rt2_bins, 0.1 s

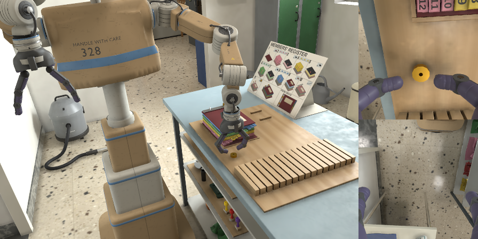R 472 -217 394, 0 0 -100, 0 100 0, 126, tips 0 -74 146, 0 74 147. L 436 351 34, 0 0 -100, 3 100 0, 36, tips 0 27 130, 0 -26 130. Base. Camera 1275 -107 679, -85 26 -46, 34 93 -10

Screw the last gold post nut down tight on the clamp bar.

0 127 128 128 128 128 128 0 128 128 128 128 128 128 127 128 128 128 128 128 181 128 128 128 128 128 128 128 128 128
